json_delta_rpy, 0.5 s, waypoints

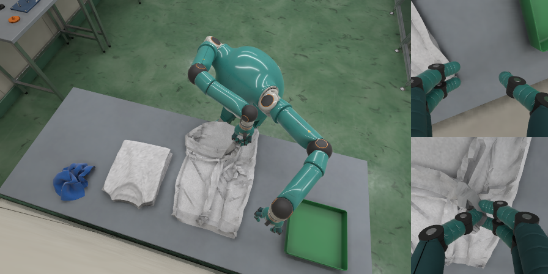R 284 264 188, 5 4 -100, -74 68 -1, 0, tips 0 -5 143, 12 6 146, -12 6 145. L 455 618 162, 6 6 -100, -9 99 6, 49, tips 0 34 146, 12 -32 146, -12 -33 147. Base. Camera 755 558 1218, -30 -36 -88, -78 62 1

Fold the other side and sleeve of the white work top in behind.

{"right": {"position": {"x": -40.4, "y": 25.1, "z": -72.2}, "rotation": {"roll": -1.6, "pitch": 2.8, "yaw": -2.1}, "thumb": {"thumb_x": 0.0, "thumb_y": 9.3, "thumb_z": -4.9}, "index": {"index_x": 0.0, "index_y": -8.7, "index_z": -3.7}, "middle": {"middle_x": 0.0, "middle_y": -8.1, "middle_z": -3.9}}, "left": {"position": {"x": 0.0, "y": -0.1, "z": 0.0}, "thumb": {"thumb_x": 0.0, "thumb_y": -0.1, "thumb_z": 0.1}, "index": {"index_x": 0.0, "index_y": -0.3, "index_z": 0.0}, "middle": {"middle_x": 0.0, "middle_y": 0.3, "middle_z": 0.0}}}
